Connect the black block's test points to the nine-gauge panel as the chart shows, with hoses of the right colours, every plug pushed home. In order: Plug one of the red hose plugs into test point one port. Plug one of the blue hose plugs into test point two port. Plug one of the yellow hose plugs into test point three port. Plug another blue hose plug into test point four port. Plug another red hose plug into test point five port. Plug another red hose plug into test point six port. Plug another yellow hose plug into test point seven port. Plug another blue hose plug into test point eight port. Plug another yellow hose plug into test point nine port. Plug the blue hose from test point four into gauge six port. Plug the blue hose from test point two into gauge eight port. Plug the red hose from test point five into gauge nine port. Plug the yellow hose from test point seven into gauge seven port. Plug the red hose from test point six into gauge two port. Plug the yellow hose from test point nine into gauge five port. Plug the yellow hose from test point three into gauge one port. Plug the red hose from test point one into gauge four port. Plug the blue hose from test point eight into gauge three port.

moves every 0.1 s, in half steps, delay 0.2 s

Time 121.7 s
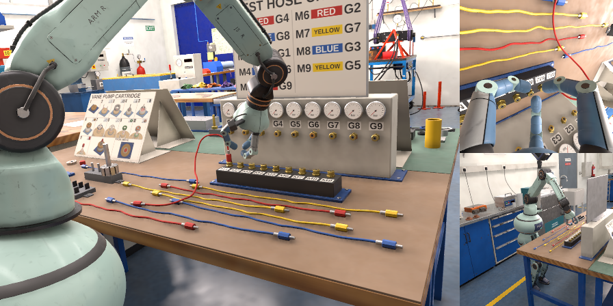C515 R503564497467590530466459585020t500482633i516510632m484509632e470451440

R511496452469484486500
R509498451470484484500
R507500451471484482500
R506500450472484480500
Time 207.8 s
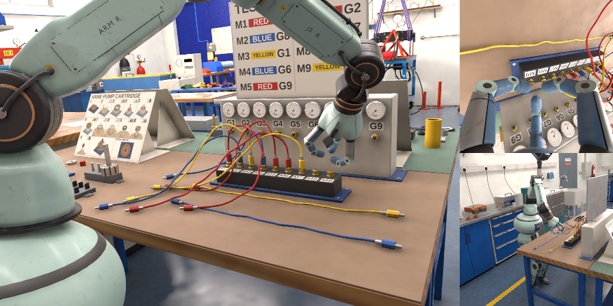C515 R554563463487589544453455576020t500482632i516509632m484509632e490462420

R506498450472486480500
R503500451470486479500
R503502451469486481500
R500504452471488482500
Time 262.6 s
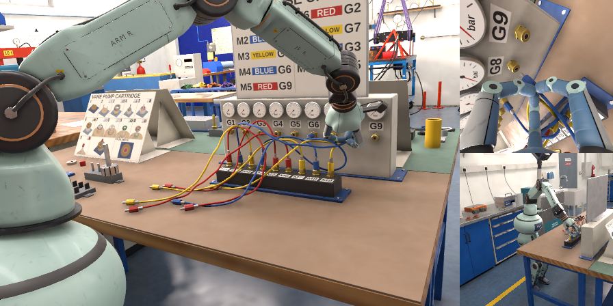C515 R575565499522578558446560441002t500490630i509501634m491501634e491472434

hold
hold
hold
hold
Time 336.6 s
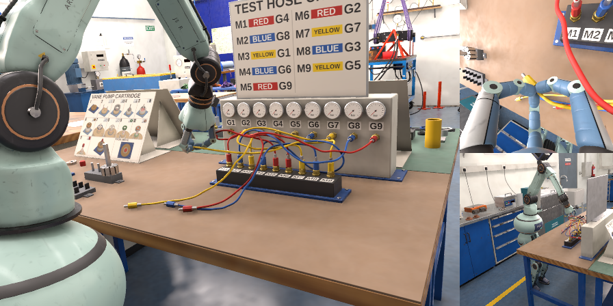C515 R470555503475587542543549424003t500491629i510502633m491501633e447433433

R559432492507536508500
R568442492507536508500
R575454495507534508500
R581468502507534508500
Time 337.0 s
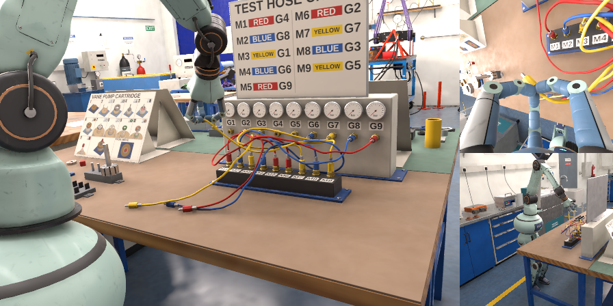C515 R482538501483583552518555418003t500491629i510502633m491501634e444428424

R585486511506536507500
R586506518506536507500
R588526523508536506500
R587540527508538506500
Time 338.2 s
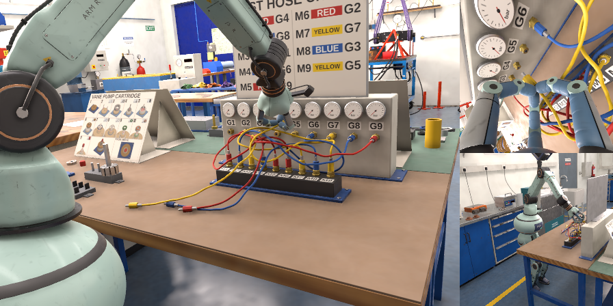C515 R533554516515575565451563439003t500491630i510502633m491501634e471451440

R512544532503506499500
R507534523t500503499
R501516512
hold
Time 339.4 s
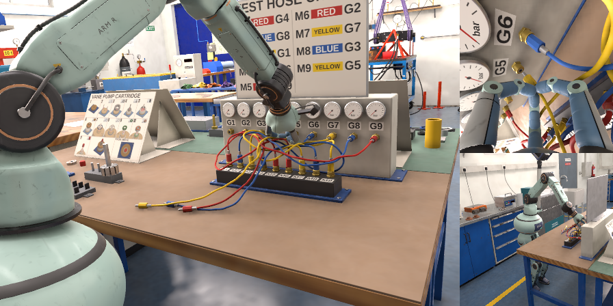C515 R539564525520572567448565445002t500491630i510502634m491501634e475460445

R502504510
R504504511
R507502510
R506500507
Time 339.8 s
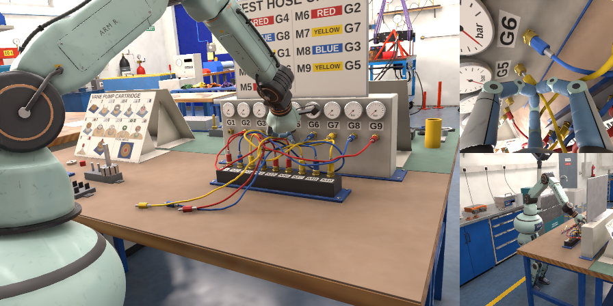C515 R539564527520571568449566445002t500491630i510502634m491501634e475461446

hold
hold
R506500507
R509500513
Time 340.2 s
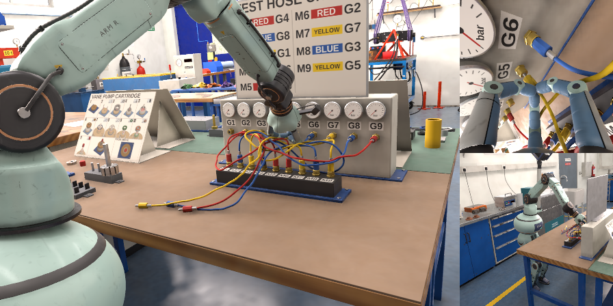C515 R540564527520571567449566445002t500491630i510502634m491501634e475462446

R510502516
R512502517i487495492
R513502519
R512502521
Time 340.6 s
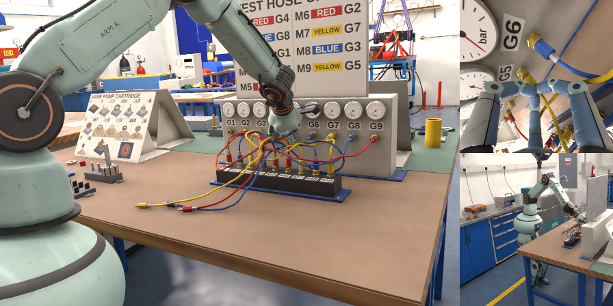C515 R541564529520571567449566445002t500492630i509503633m491502634e476463447

R511500518
R510502516
R503504508
R500504500
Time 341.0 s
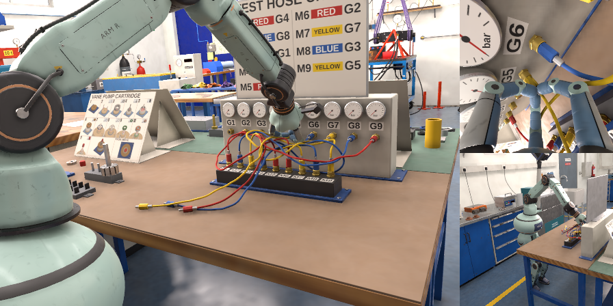C515 R541564530520571567449566445002t500493629i509505633m490504634e476464447

R500502500
hold
Rm515495490
hold
hold
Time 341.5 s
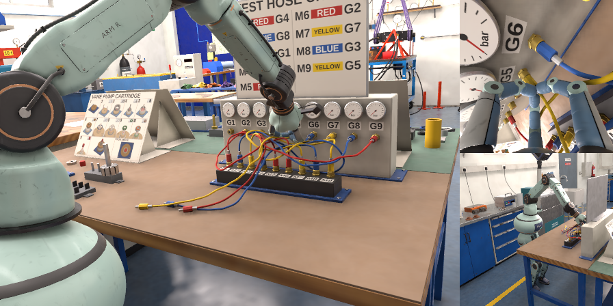C515 R541564529520571567449566445002t500492630i509503634m490502634e476463447

Rt500499500i492498494m510498493
Rt500494502i500502497m501503497
Rt500491503i506506499m494507498
Rt500491503i507506500m493508499
R500502500t500491503i507506500m493507499
Rt500497501i506504500m496503500
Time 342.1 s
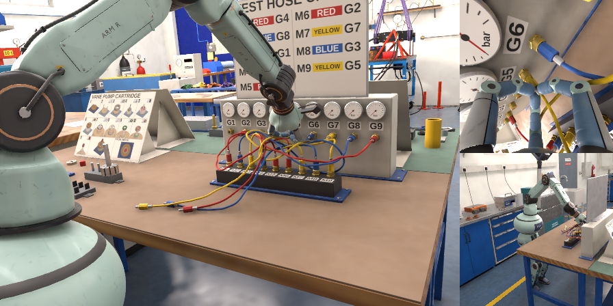C515 R541564530520571568449566445014t500484632i512507632m487507632e476463447

Ri505503500m499501500
Rt500501500
hold
R500496496
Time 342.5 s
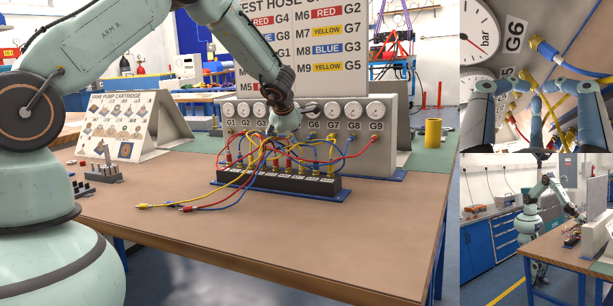C515 R541564530520571568449566445023t500481633i517511632m484510632e476463447

R497476488i501500501
R491452476500498500500i500499501
R478434466499488497500
R462426463498478495500i498498500
R447434467496470494500
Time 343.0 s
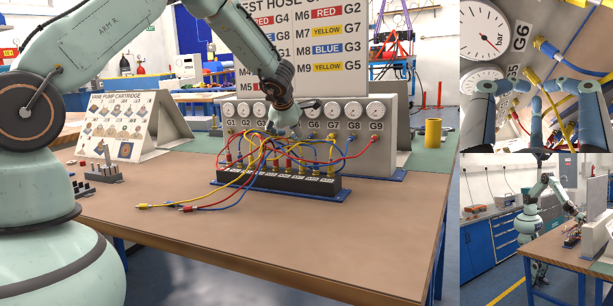C515 R540557526519571568450567445023t500481633i518511633m484510632e473455443

R436450472494466493500
R433458478494464493500
R434462481496464494500
R435468479496462494500
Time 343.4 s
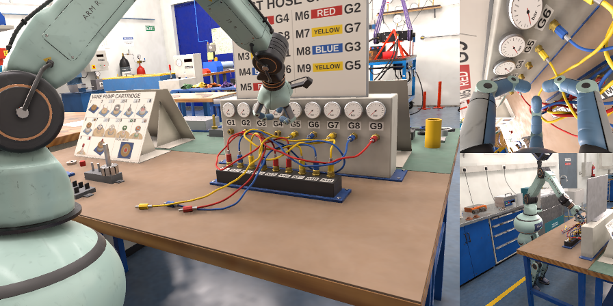C515 R528544519509572569467567434021t500481633i517509633m484510632e465444436

R437474480494462493500
R438482478494464493500
R438490478494464495500
R440498477494462495500
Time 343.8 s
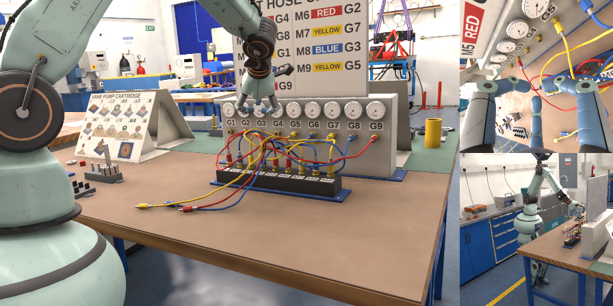C515 R513537514495574567490566426021t500481633i516509633m484510632e459438432

R442506478496462494500
R445512477496464494500
R445516477494464493500
R447520476494464493500
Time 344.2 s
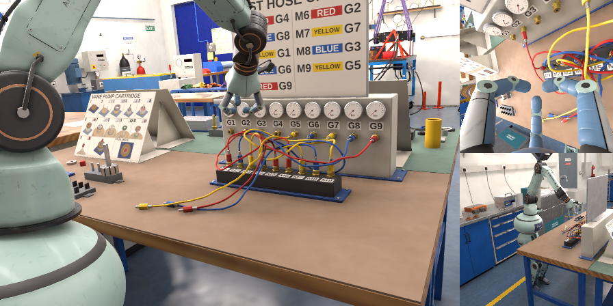C515 R500538509481577561514564424021t500481633i516509633m484510632e456436430

R449524476496464494500
R451526477496464494500
R452528475494464493500
R454530476494464493500
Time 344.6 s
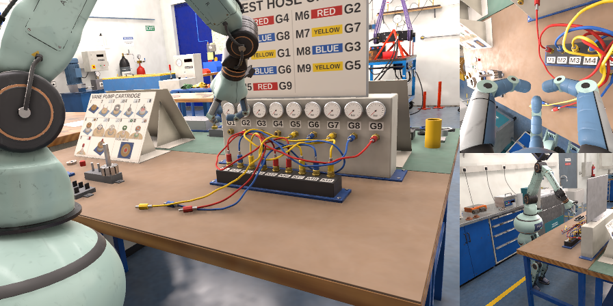C515 R488542504470580552537560429021t500481633i516509633m484510632e454435431

R452532475494464493500
R453534474494464493500
R452534471494466493500
R449536472496466494500
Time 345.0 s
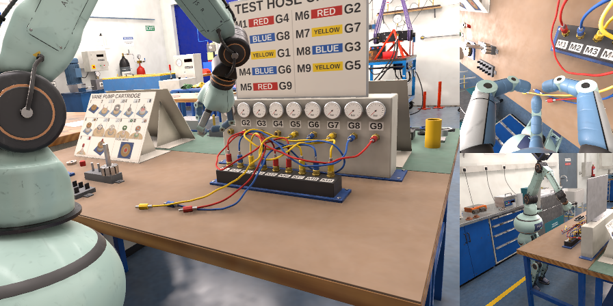C515 R478549498463584540558555440021t500481633i516509633m484510632e453436433

R447538476496464494500
R447540476495464491500
R446542473495466491500
R443544471494466493500
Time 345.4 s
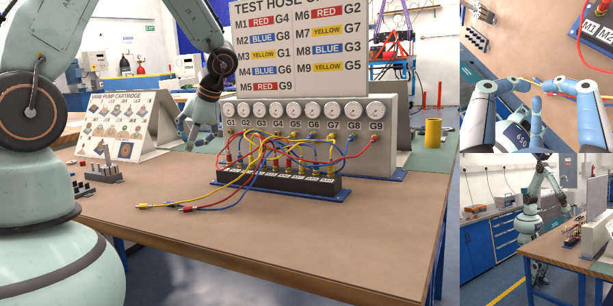C515 R466557492458587527575549456021t500481633i516509633m484510632e452437436

R442550473494464493500
R443558480496466494500
R444562487496472494500
R452560493497482497500
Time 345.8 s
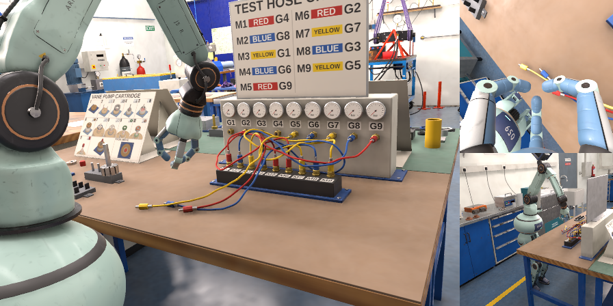C515 R454568485458590512587543476021t500481633i516509633m484510632e450439442

R464552497499490497500
R481530498
R495510497
hold
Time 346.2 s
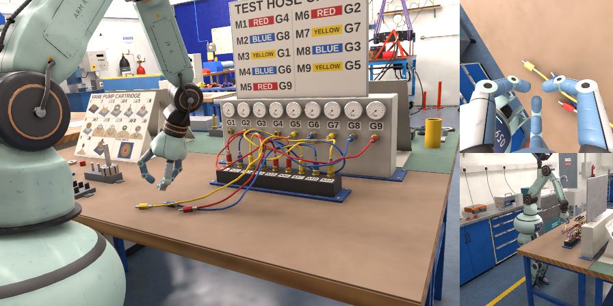C515 R445580484460591506590541487021t500481633i516509633m484510632e450444449

hold
R486516507500498500500
R471532511500496500500
R466538511500494500500
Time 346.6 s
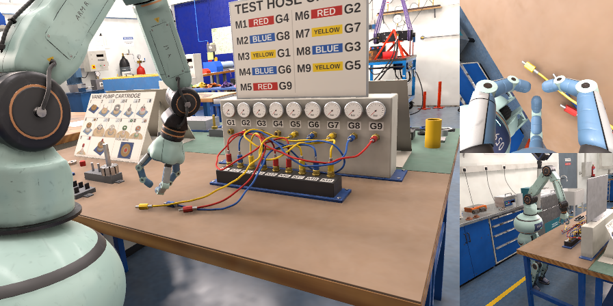C515 R444581484460591506590541487021t500481633i516509633m484510632e450445450

R470536508
R480534504500498500500
R490530502500498500500
R497526503
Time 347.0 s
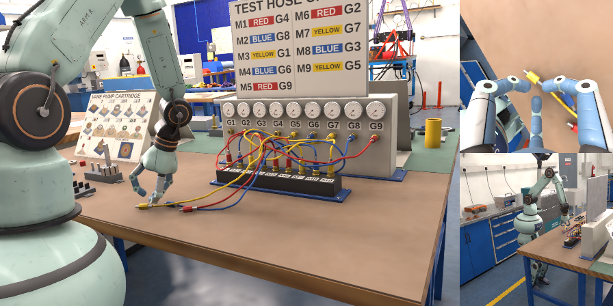C515 R437589486460591504591541490021t500481633i516509633m484510632e449451457

R500524500
R502516501
hold
Rt500502502
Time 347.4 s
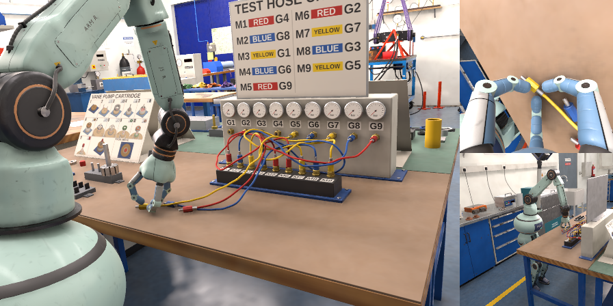C515 R436594486459591504591541491022t500480631i516509633m484510632e451454459

Rt500502503
Rt500503503i495498500m504498501
Rt500503502
Ri495497500m504497500
Ri495497500m505497500
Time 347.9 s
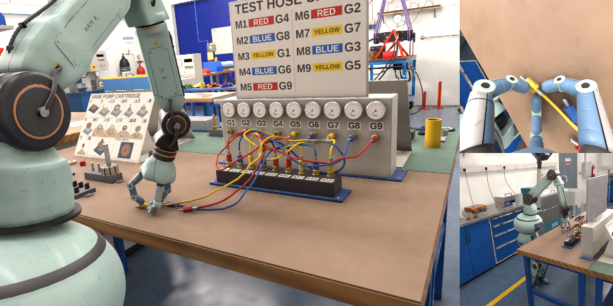C515 R436594486459591504591541491020t500480631i514508633m485509633e451454459

Ri495497500m505497500
Ri495497500m505497500
Rt500499501i497499498m502499498
Rt500502500i494497495m505497495
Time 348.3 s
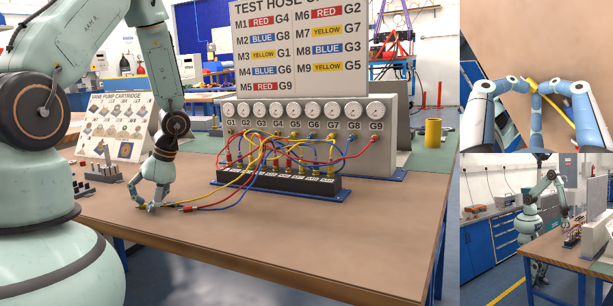C515 R436594486459591504591541491013t500480631i510505634m489506634e451454459

Rt500505498i491495492m509496492
Rt500506499m509496493
hold
hold
hold
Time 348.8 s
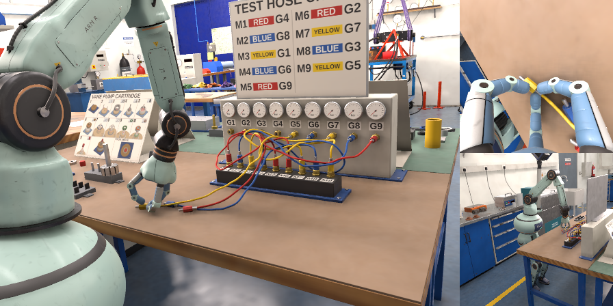C515 R437594486459591504591541490011t500481629i510504633m490505632e451454459

hold
R498506499
R498496499
R498482499
R500470500
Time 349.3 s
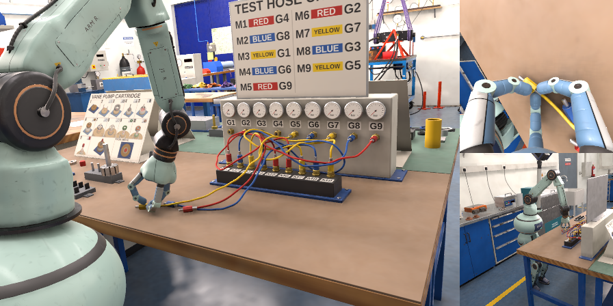C515 R437594486459591504591541490009t500484628i510504633m490504632e450454459

R500462500t500503500i489496493m510496494
R498460499
R499462502m511496494
R499476502t500503500i488496493
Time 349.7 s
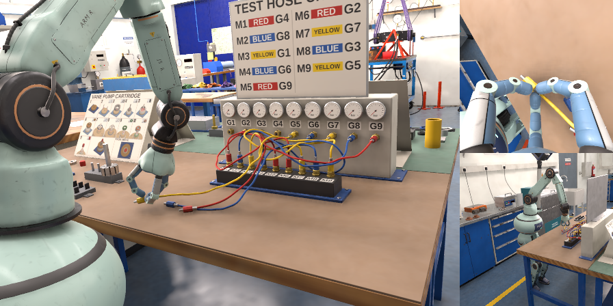C515 R436586486460591504591541490007t500485629i509503633m490504632e448448454

R500492500i488496492m511496493
Rt500503500
Rm512495492
R500494500t500502500i487496492
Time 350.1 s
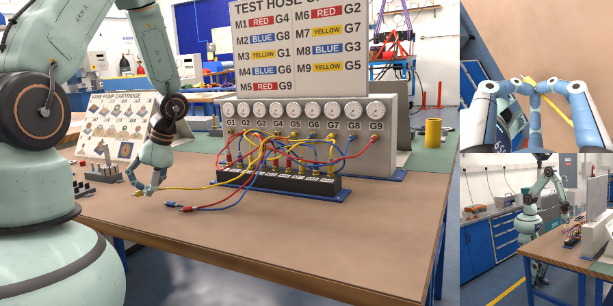C515 R436583486460591504591541490005t500487629i509502634m490503633e447446453

R502468501501504503500t500501500m513496492
R503438503500512504500
R506418507498522508500t500502500i486497491
R508414510499530511500
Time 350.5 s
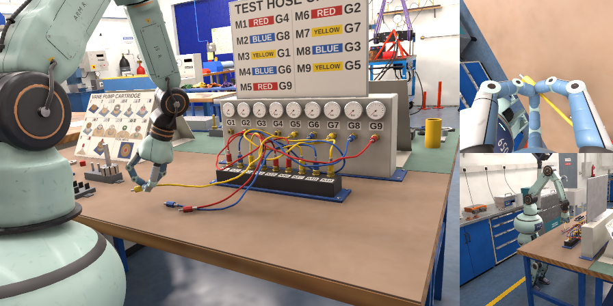C515 R437576487458591506590542487004t500489629i509501634m490501633e445441448

R512420517500534513500i486497491
R517426521500534513500m514496491
R521434525499534513500
R522440528499534513500t500502500i486496491
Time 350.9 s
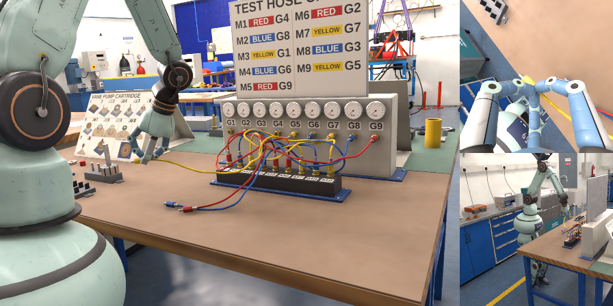C515 R439558490454587517580549466003t500490629i509500634m491501634e442433436

R522446532500534515500
R526450534500534513500i485496490
R527456537499534513500t500502499
R529460538499534513500
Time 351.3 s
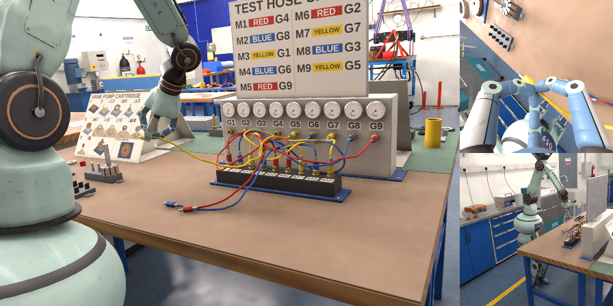C515 R444546497451582529564556447003t500490630i509500635m491501634e441430431

R528466539500534513500
R530468540501536512500
R530474540501534512500
R531478543500534513500
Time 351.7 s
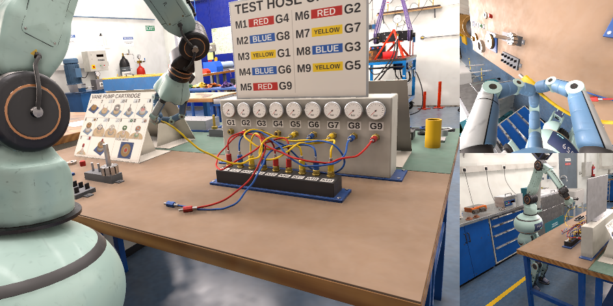C515 R451538506453578541542561432003t500490630i509500635m491501634e441430430

R532482546500534513500
R534484545499536511500
R535490543499536511500
R535496543501534512500
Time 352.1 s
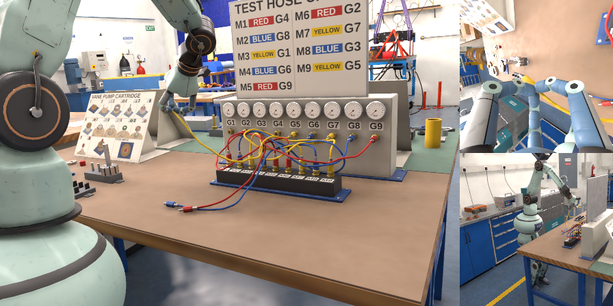C515 R458533516458574552517563424003t500490630i509500635m491501634e443431431

R537502544501534512500
R539508544500536513500
R538518542500536513500
R539524540499534511500
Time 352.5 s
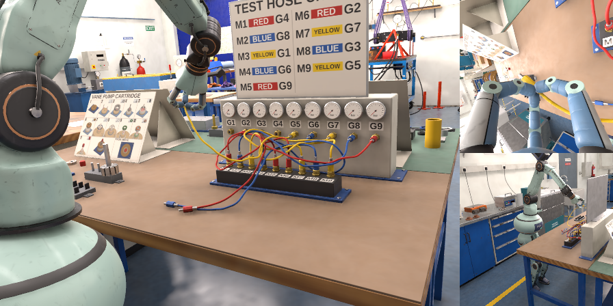C515 R466533526466570562491563423003t500490630i509500635m491501634e446434435

R537528539499534511500
R536534536499536511500
R536540536501536512500
R535544538501536512500
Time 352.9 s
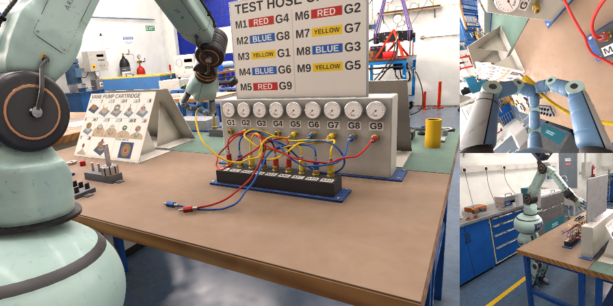C515 R475540535477568569466561428003t500490630i509500635m491501634e450438440

R535548538499534511500
R536550541499534511500
R530550540499532511500
R521548541500528509500
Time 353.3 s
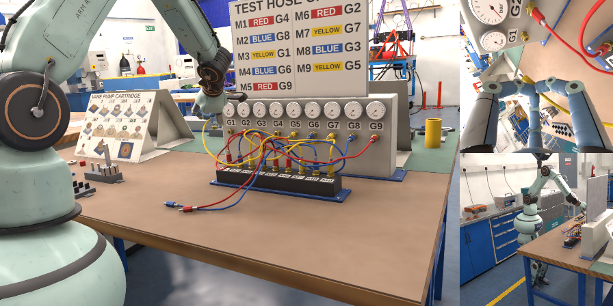C515 R483550543489567573443556440003t500490630i509500635m491501634e454446448

R511544538501522507500
R505542537500518504500
R500538538499512502500
R496532533
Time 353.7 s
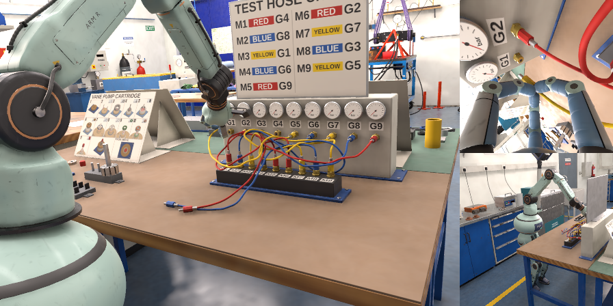C515 R487560552498567575430552451003t500490630i509500635m491501634e456454456

R498518519
hold
R500500500
hold
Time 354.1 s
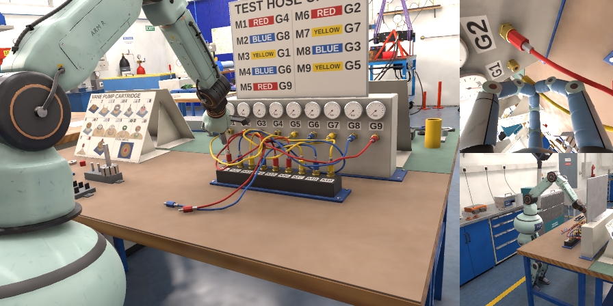C515 R487564557499567574429552452003t500490630i509500635m491501634e456458460

hold
R506498507496500505500
R513498510490498508500
R514500509488498508500
R509500509491500505500
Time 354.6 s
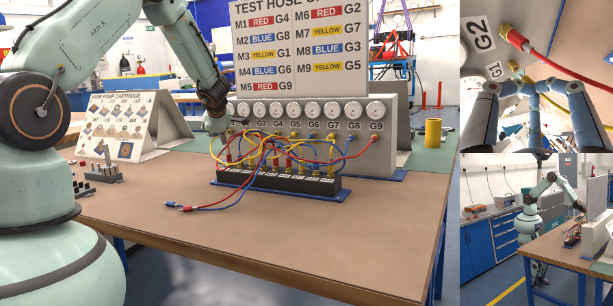C515 R487564558497568573428549451003t500490630i509500635m491501634e457459460

R503500508
R500502509
R503502508
R507502508
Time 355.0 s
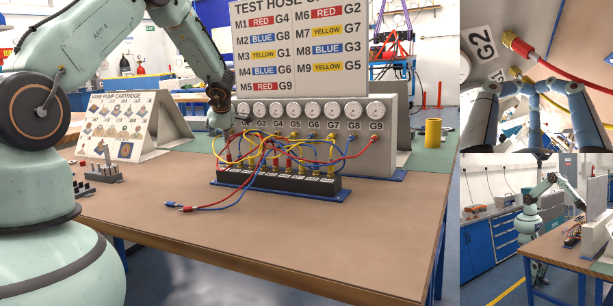C515 R489564559495572569427545448003t500490630i509500634m491501634e458461461

R506500505
R503500503
hold
hold
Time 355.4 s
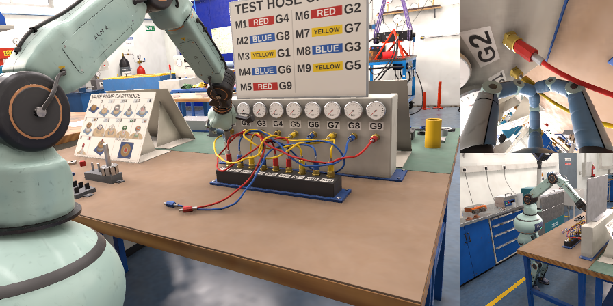C515 R489564560495572569427545448003t500490629i509500635m491501634e458462462

R506500507
R509500513
R510500516
R512500517
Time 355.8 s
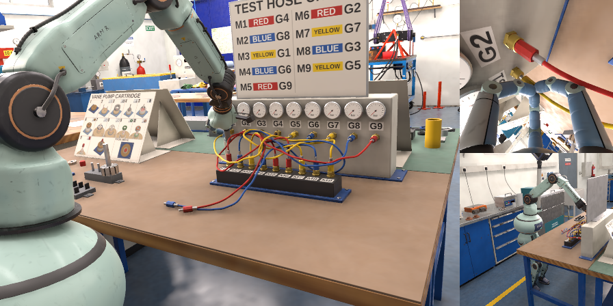C515 R490564561495572569427544448002t500490629i509501635m491502634e458463462

R513500519m514495490
R513500519
hold
R509504515t500501500
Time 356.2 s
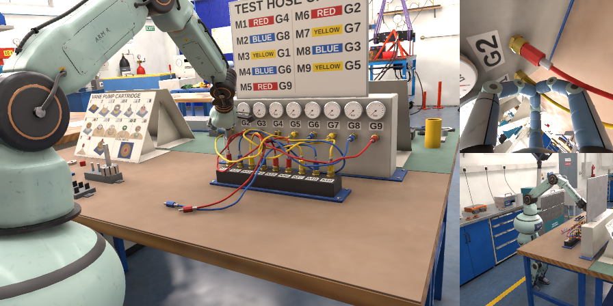C515 R491564563495572569427544448003t500491629i509503635m491504634e459464463

R504504506
R500502500
R500502500
hold
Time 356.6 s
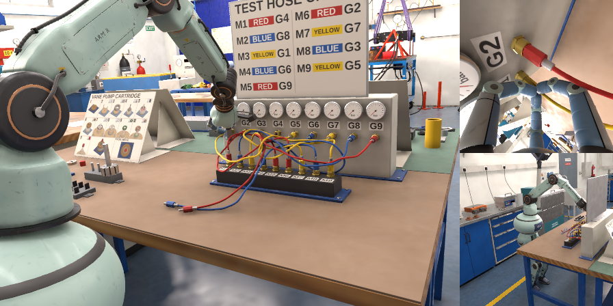C515 R491564562495572569427544448002t500492629i509503635m491504634e459463462

R502502501
hold
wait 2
Rt500499500i490498492m509497493
Rt500494502i500503496m500502496
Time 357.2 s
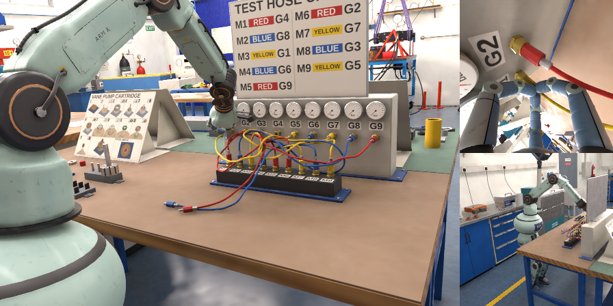C515 R491564562495572569427545448002t500491629i509502635m491503634e459463462

Rt500491503i506507497m494506498
Rt500491504i507508499m493507499
Rt500492504i507507500m494506500
Rt500497501i506505500m497502500
Rt500499501i504503500
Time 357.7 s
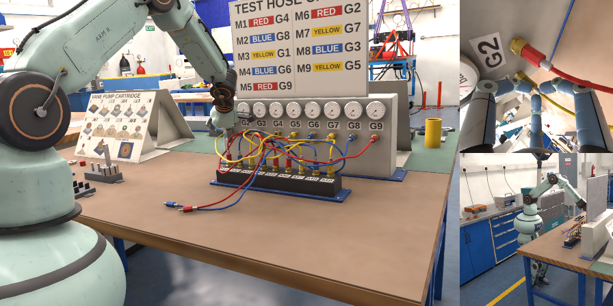C515 R491564562495572569427545448019t500482632i515509632m485509632e459463462

hold
hold
R501496498i500500501
R501478487i500499501
R503456470500498500500t500501499
